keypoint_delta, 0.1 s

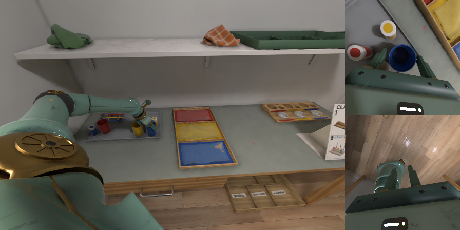R 407 485 -33, 4 100 4, 75 0 -66, 30. L -135 555 580, 31 91 29, 69 0 -73, 80. Base. Head 41 39. Camera 628, 0 63 78, 100 0 0

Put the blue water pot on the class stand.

R500500500 L500502500499500500499500500
